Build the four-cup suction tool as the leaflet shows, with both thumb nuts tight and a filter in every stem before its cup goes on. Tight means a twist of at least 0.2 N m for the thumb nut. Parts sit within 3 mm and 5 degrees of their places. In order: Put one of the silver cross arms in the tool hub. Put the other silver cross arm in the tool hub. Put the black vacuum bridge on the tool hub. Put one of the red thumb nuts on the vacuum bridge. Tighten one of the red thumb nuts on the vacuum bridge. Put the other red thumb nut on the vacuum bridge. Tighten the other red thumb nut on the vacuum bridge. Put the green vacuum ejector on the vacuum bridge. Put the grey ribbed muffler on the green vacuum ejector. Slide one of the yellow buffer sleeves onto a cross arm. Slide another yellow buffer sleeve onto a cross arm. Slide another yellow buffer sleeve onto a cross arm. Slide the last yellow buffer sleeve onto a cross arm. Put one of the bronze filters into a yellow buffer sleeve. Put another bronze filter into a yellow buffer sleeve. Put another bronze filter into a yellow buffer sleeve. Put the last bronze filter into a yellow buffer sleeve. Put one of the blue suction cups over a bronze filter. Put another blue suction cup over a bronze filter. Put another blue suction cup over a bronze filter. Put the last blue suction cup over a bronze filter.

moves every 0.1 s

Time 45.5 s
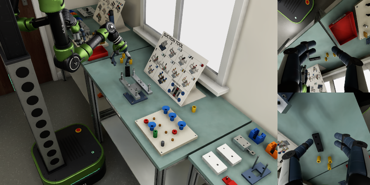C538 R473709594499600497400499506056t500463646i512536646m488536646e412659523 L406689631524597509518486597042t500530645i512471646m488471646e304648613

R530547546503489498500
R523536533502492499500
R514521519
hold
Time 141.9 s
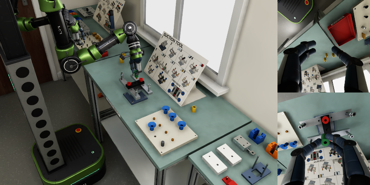C538 R496689539501600506460495591009t500488643i512513645m488514646e413659520 L406689632524596510517486597042t500530645i512471646m488471646e303647612

R496522510501491504500
hold
hold
R500501500
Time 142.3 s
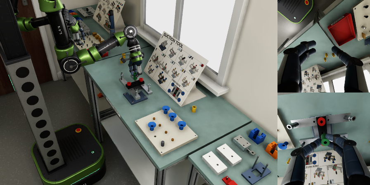C538 R495694541496600506453493588009t500488643i512513645m488514646e412659520 L406689632524596510517486597042t500530645i512471646m488471646e303647612

hold
hold
hold
R499500499
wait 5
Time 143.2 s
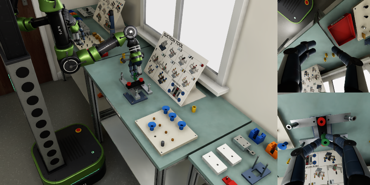C538 R495695541497600507453493588009t500488643i512513645m488514646e412659520 L406689632525596510517486597042t500530645i512471646m488471646e303647612

hold
R499500499
R498502498499500500500m500474487
R498504497
R498506497
R498506498499500500500
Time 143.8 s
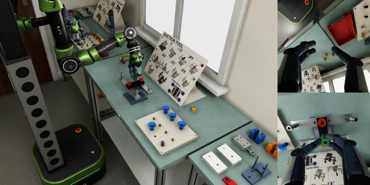C538 R495696541496600506453493588009t500488643i512513645m488514646e412659520 L406689632525596510517486597042t500530645i512471646m488471646e303647612

R498506498
R498507499
R498507499
R498508499
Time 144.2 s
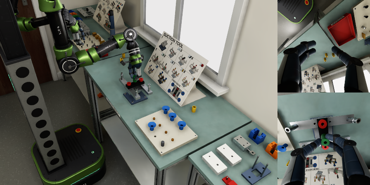C538 R495698540496600505453494588009t500488643i512513645m488514646e411659519 L406689632525596510517486597042t500530645i512471646m488471646e303647612

R498507499
R499508499
R499508499
R499509499
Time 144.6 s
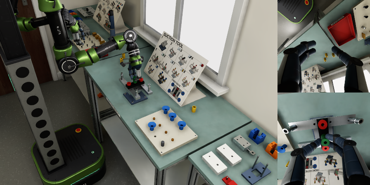C538 R495700540497600505453494588009t500488643i512513645m488514646e410659519 L406689632525596510517486597042t500530645i512471646m488471646e303647612

R499509500
R500500499500500500500t500522489
hold
R500499499
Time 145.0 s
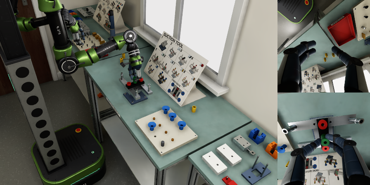C538 R495700540497600505453494588009t500487643i512513645m488514646e410659519 L405689632525596510517486597042t500530645i512471646m488471646e303647612

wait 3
R499500499
R498504499
R497508499
R498512499
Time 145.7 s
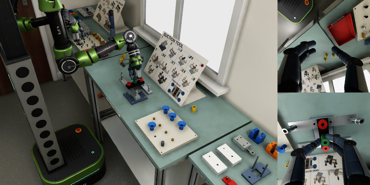C538 R495700540497600505453494588009t500487643i512513645m488514646e410659519 L406689632525596510517486597042t500530645i512471646m488471646e303647612

R498515499
R499515499
R499511499
R499505498t500525486m500478490
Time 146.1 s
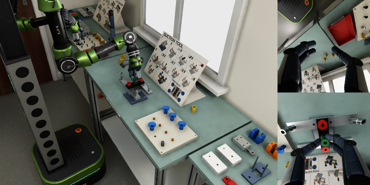C538 R495702540498600505453494588009t500487643i512512645m488513645e410659519 L405689632525596510517486597042t500530645i512471646m488471646e303647612

R499499498
R499498498
hold
hold
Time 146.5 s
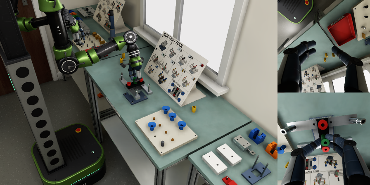C538 R495702540497600505453494588009t500488643i512513645m488514646e410659519 L406689632524596510517486597042t500530645i512471646m488471646e303647612

hold
Rt500519490i500484493m500482493
Rt500507497i500494498m500494498
Rt500499500i500501500m500501500
Rt500498500i500502500m500502500
Rt500497500i500503500m500503500
Rt500496500i500504500m500503500
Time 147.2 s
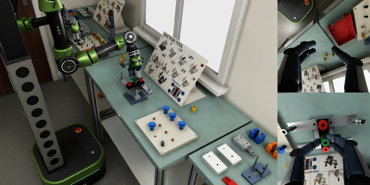C538 R495701540497600505453494588014t500485643i512515646m488517646e410659519 L406689632525596510517486597042t500530645i512471646m488471646e303647612

Rt500493501i500507501m500506500
Ri500507501m500506500
Rt500495502
Rm500502500
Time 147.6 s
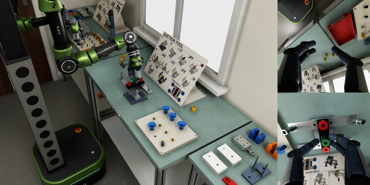C538 R495701540497600505453494588027t500478645i512522646m488523646e410659519 L406689632525596510517486597042t500530645i512471646m488471646e303647612

Rt500498501i500501500
Rm500499500
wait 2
R499486500t500502500i500499500
R500471499t500508498i500495499m500495499
R503455490t500503499i500498500m500499500
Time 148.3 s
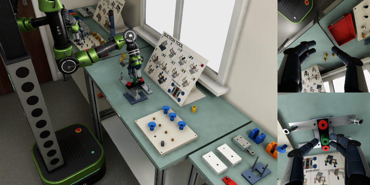C538 R495698540497600505453494588026t500479645i512522646m488522646e410659519 L406689632525596510517486597042t500530645i512471646m488471646e303647612

R507451476t500508498i500494499m500494499
R514464459t500497501i500500501m500500501
R521484445499500500500
R525505437
